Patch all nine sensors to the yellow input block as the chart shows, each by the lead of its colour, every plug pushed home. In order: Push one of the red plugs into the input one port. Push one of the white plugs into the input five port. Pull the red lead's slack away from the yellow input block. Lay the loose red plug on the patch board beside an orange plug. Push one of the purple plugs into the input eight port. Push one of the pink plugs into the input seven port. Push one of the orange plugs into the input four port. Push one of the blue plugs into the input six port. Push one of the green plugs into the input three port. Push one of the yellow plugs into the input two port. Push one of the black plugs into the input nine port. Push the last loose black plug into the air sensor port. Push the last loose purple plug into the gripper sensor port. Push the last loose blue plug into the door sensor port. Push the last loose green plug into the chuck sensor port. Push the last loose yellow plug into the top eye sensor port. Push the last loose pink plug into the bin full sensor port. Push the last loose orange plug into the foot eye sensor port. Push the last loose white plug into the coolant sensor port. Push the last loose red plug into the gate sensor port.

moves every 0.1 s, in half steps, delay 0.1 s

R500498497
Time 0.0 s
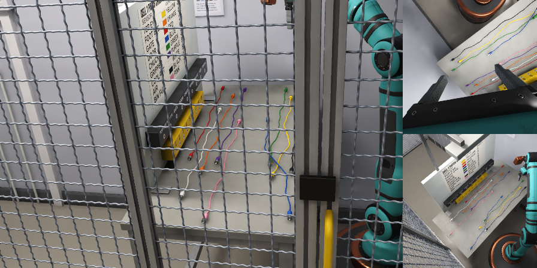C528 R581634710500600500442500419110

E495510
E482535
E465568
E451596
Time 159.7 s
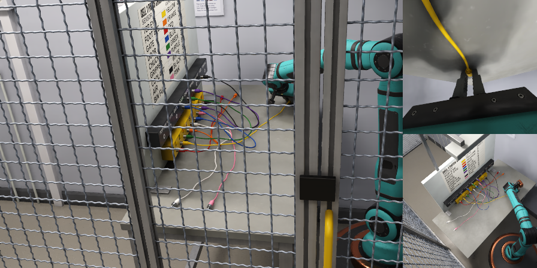C528 R578725732538574555417500556013

R496464491500498500500
R487450477500492500500
R476436458500486500500
R466428441500480500500
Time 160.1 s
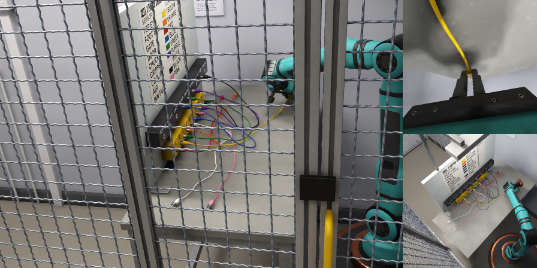C528 R576718730536574556415501553013

R456422423500474500500
R448422412500468500500
R441424400501464502500
R437426393501460502500
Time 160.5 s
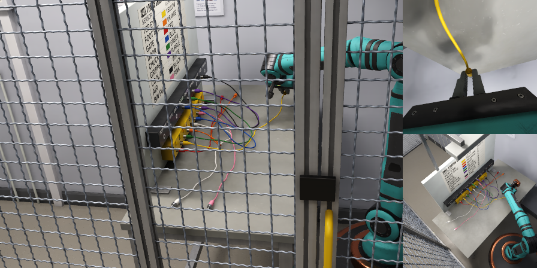C528 R570708719528574561409501542013

R433430387501456502500
R428434384498454501500
R426440382498454501500
R422446380498452500500
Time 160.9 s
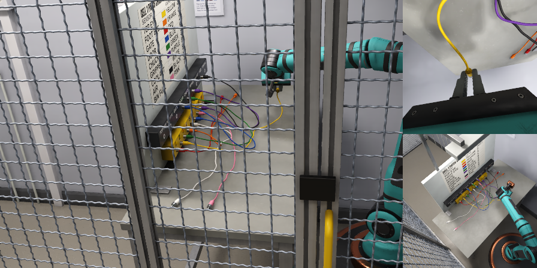C528 R557696699511574566401501516013

R420452379500452502500
R418458379498450502500
R417462380498450502500
R415468381498450500500
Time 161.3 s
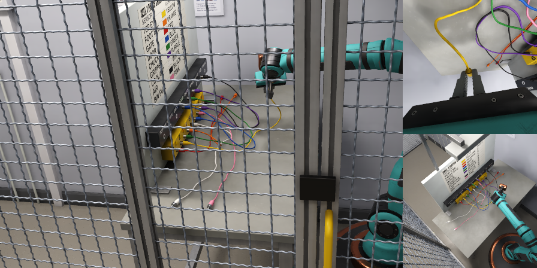C528 R546689682496574567400501493013

R412472380500450502500
R412476381500450502500
R408480382498450501500
R405484383497450501500
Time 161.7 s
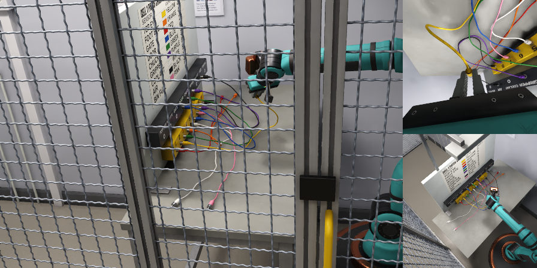C528 R532685663478574564406501466013

R402486383497450501500
R399490383499450502500
R397490382499450502500
R392492383499450502500
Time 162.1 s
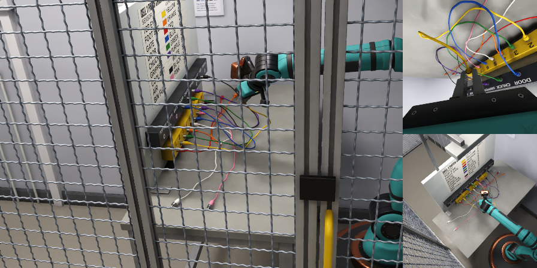C528 R516683645462574555418501442013

R390494384499450502500
R389498387499450502500
R386500388499452501500
R384500391498452501500
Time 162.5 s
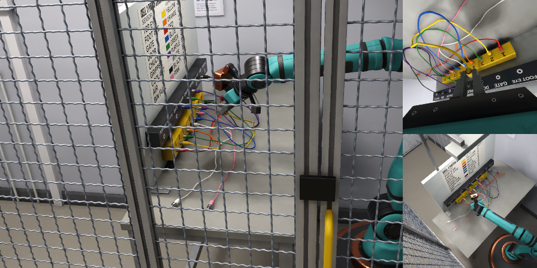C528 R496682624447574541439501420013

R383502393498456501500
R383502395498458501500
R385506400498460501500
R389506408498464501500
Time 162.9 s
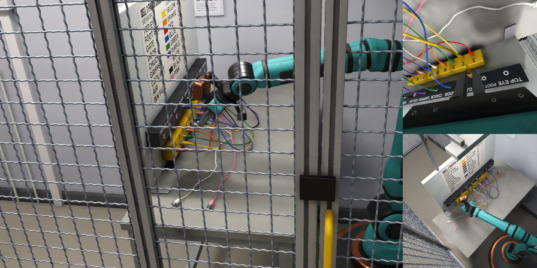C528 R477683608439574528460501409013

R397506419498470501500
R410504434498476501500
R431504451499482503500
R458500473
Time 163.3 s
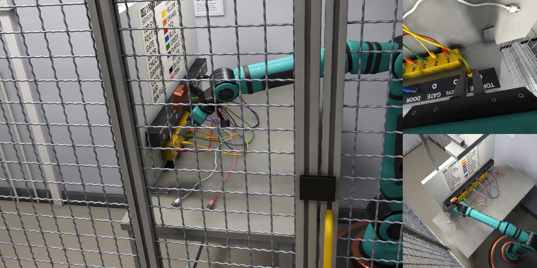C528 R463684597436574519472501404013

hold
hold
R502498500500500500500
R502498500
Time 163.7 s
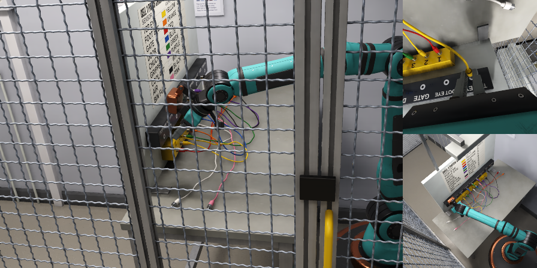C528 R460684595435574516476500403013

hold
hold
hold
hold
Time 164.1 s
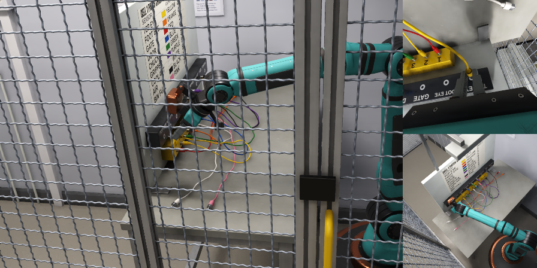C528 R460684594435574517475500403013

R495496503500498500500
R487498507500498498500
R482498509
R481498507
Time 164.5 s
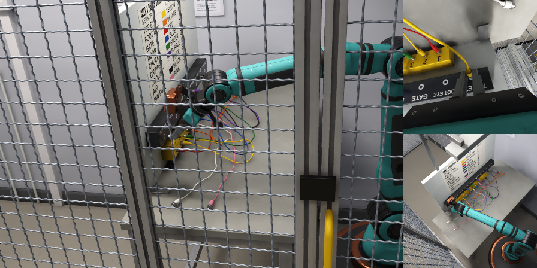C528 R458684595435574516476500403013

R481498507500500502500
R483498506
R481498507
R481500505
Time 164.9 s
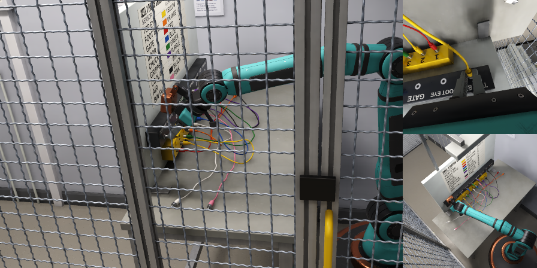C528 R455684596436575516476500403013

R483500504501500504500
hold
R498498500500500502500
R504498499
hold
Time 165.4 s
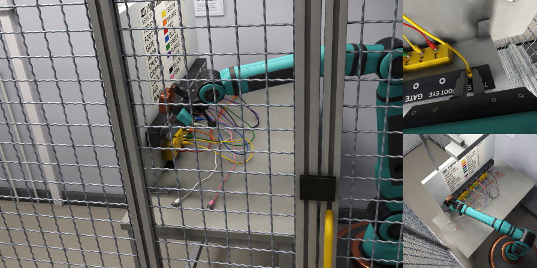C528 R454684596436575516476500403013

hold
R504496501500500500500
hold
hold
hold
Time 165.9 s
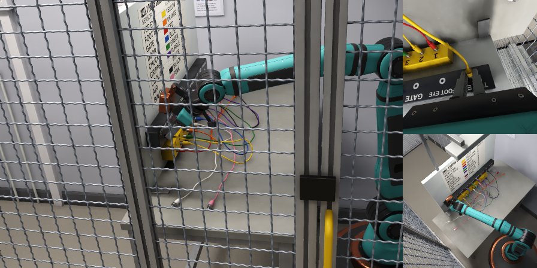C528 R454684596436575516476500403013

R502498500500500500514
R502496500
R508486498
R517474496500498500500
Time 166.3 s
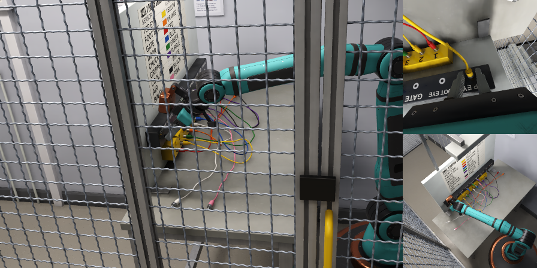C528 R454684596436575516476501403027

R530466489500492500500
R542464478500482500500
R554468465500470500500
R562474453500462500500
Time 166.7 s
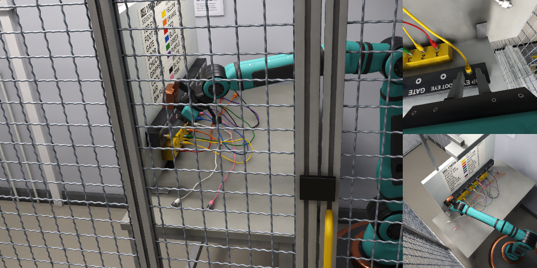C528 R459680594435575513482501402027

R566482445500456500500
R568492439500452500500
R567502437498450500500
R566508436498448500500
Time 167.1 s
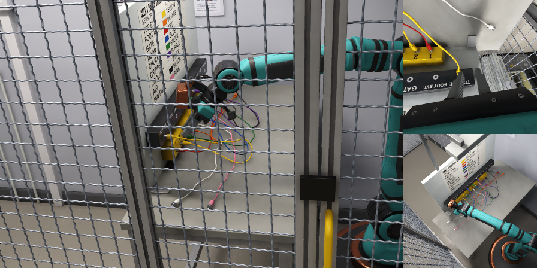C528 R470678584434575495509501400027

R562516436498448500500
R557522436498448502500
R552530438498450501500
R546536441497450501500
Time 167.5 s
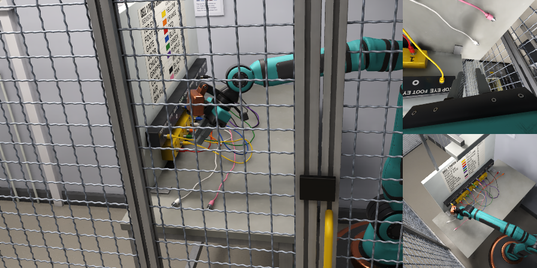C528 R479681573438575476537501407027

R538544442498450499500
R531552444498450499500
R523562447498450499500
R519570450500448500500
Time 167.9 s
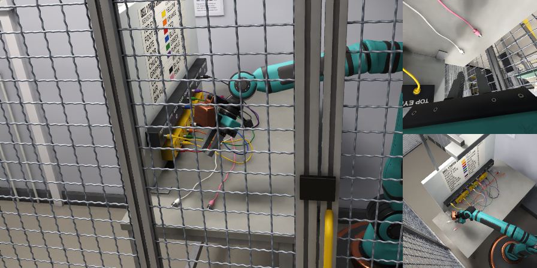C528 R484689564447575460560501420027

R511580453500448500500
R504586456498448499500
R498592458499450499500
R496594461499452498500
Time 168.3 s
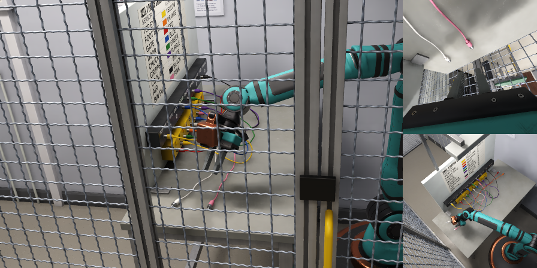C528 R485701558458575448578501438027

R493588468500458500500
R493578474500466500500
R496552484498478501500
hold
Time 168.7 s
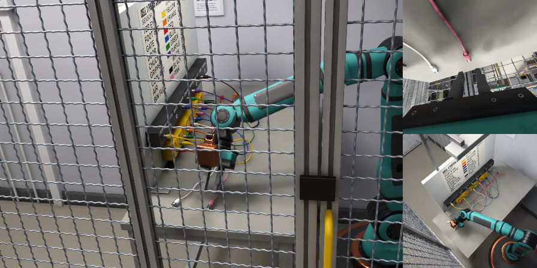C528 R484715553471575440590501457027

hold
R502500499500498500500
R502498499
hold
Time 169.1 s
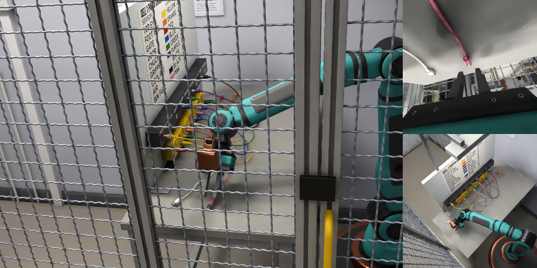C528 R484717552473574439592500460027

R503504501
R504520505499496498500
R504532505
R504536505
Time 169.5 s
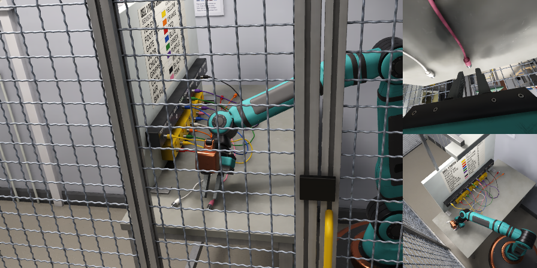C528 R484720552475575438592500461027

R503530503500498500500
R504520500
R503512501
hold
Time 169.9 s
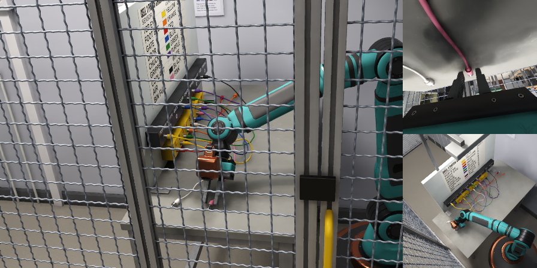C528 R484724553475575438593500462027

hold
hold
R502498499500500500473
hold
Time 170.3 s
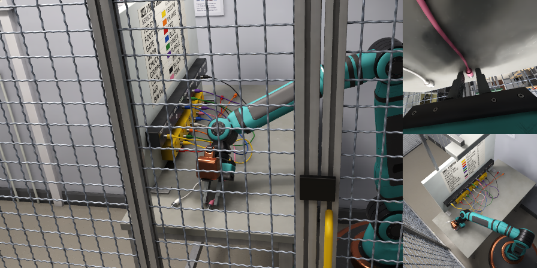C528 R484725553475575438593500462023

hold
hold
R503490501
R504480500
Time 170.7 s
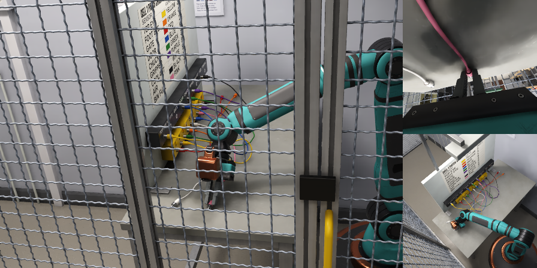C528 R484725553475575438593499462013

R510462509
R522446523500504500500
R538434545500506500500
R556432568498510501500
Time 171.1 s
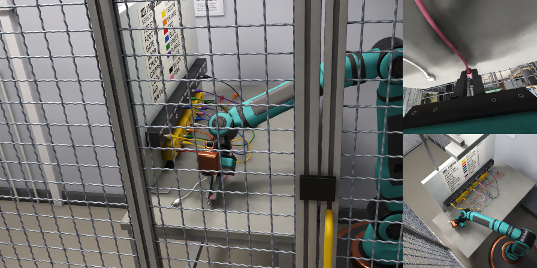C528 R486718555474575438592499461013

R570438588501512502500
R581448600500516500500
R586458610500520500500
R589468614500522500500
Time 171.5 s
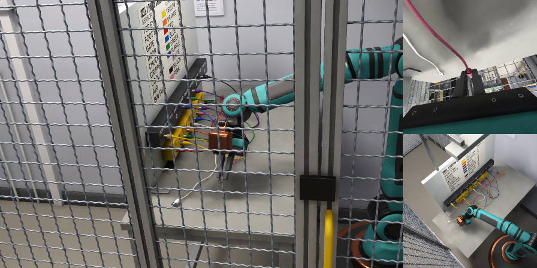C528 R496710568470574440589500455013

R589476618500524500500
R588482620500526500500
R587488620502530499500
R586490623502532499500
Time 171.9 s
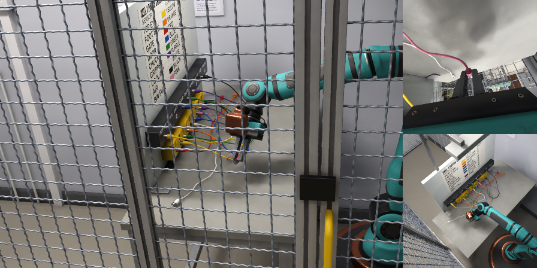C528 R512706590461573444581499442013

R584492624503534500500
R582494626503534500500
R577494629502536499500
R572492633501536499500
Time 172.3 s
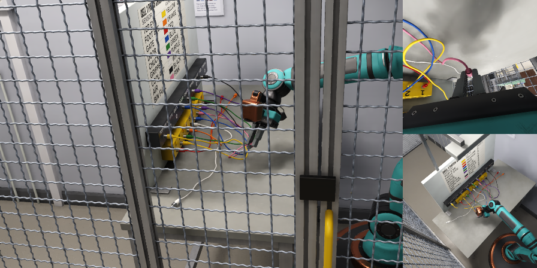C528 R523705607452573452571500429013

R564490638501538499500
R557486642501538498500
R544480646503540500500
R531474648503540499500
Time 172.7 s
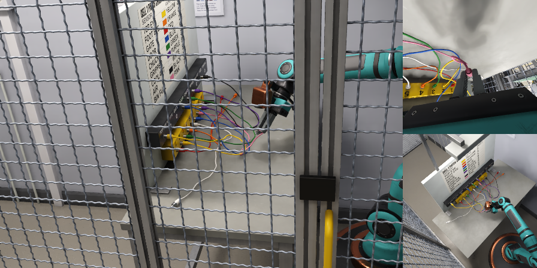C528 R534703632442573464553499415013

R515468650503540499500
R502464651501540498500
R489460652501540498500
R481458650502540501500
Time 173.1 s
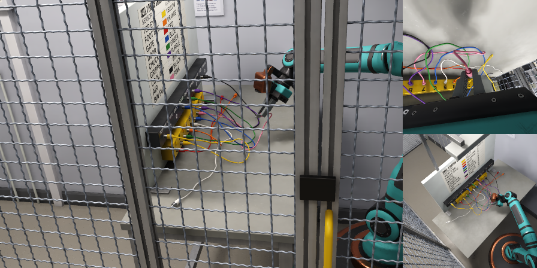C528 R536698653437574475536499407013

R471456649502538501500
R466456646502538501500
R460454645502536500500
R455456644502534500500
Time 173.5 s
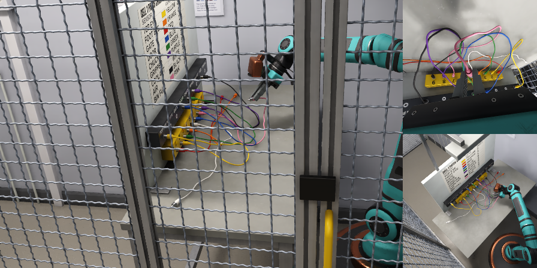C528 R531692677434574489515499401013

R451458643502534500500
R446460640502532500500
R440464640502530500500
R435468636502528500500
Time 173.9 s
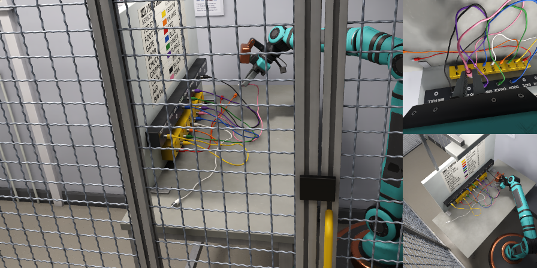C528 R524685699433574501498499400013

R430476635502524500500
R422484631502522500500
R418492624502518502500
R415502615500516502500
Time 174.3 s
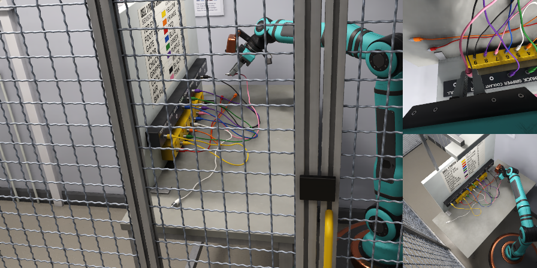C528 R513682721434575510484500401013

R418508601500514502500
R424512584500510500500
R441510559502508500500
R462506533
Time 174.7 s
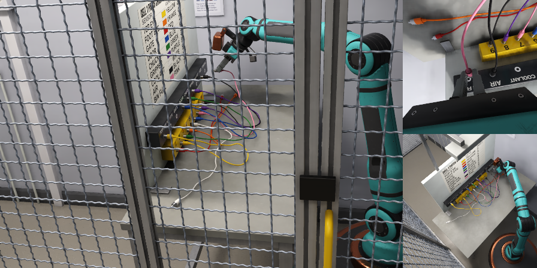C528 R500683737435575514477499403013

hold
hold
hold
hold
hold
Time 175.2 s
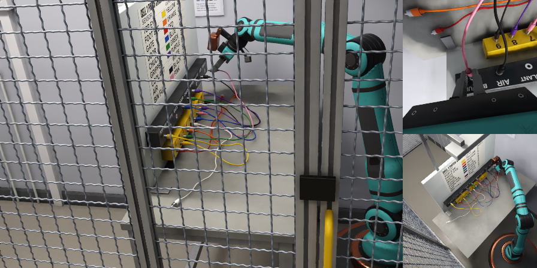C528 R496684740435575516476500403013

R492496500500502500500
R482496502500504502500
R476498504
R476498504
R478498502
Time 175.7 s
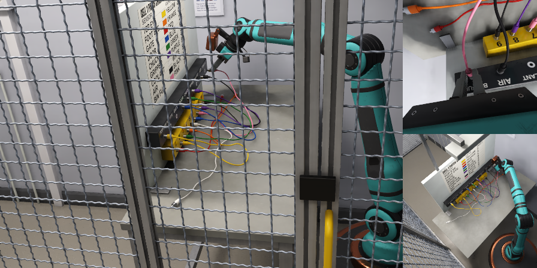C528 R494684741435574517474500403013

R478498502501500502500
R478498504
R478498504
hold
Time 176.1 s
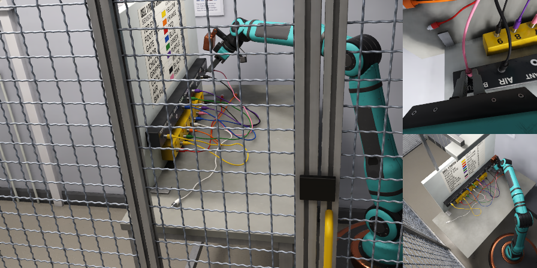C528 R492684742435575517474499403013

hold
R496498499
R503496497502500501500
hold
R503496497502500499500
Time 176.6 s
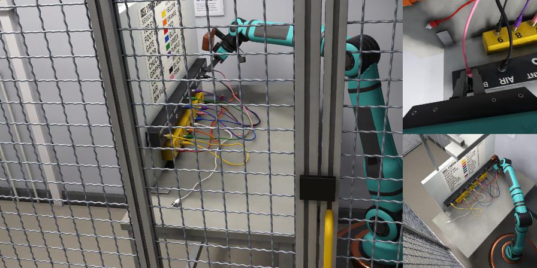C528 R491684742435574517474500403013

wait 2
R503496497500500500500
hold
R501496498500500500514
hold
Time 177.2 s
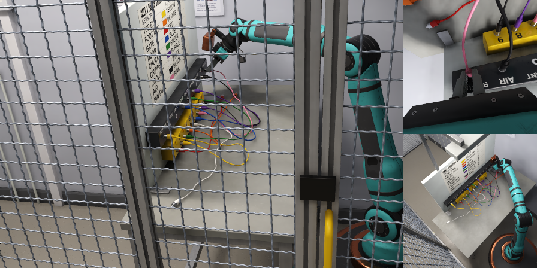C528 R491684742435574517474500403013

R503490497
R509480496
R519472495500504500500
R530468496499512498500
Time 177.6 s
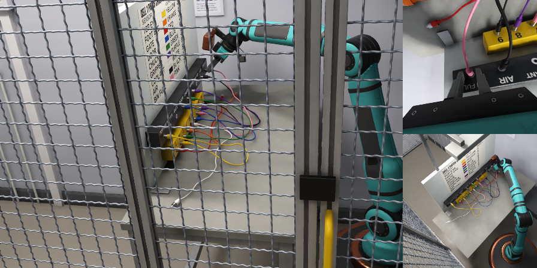C528 R491683742435574517474500403027

R541470499499524496500
R549474505497536497500
R555482507496544495500
R559486510496548495500
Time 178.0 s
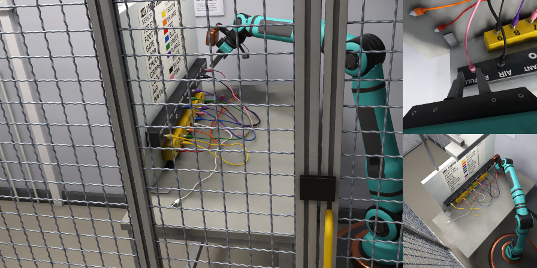C528 R498679742439576524462499408027

R560496512495550494500
R562502514494550494500
R561506518494550494500
R561514519494550495500
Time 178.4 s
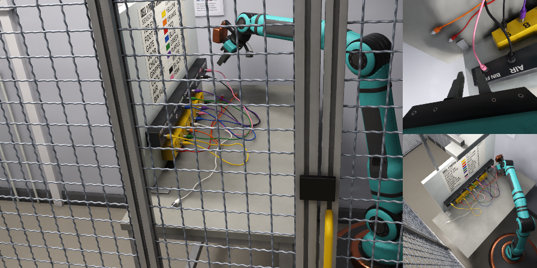C528 R506678744449578536441498419027

R559520523492550494500
R559526526492550494500
R558530531491552495500
R557538534491552495500
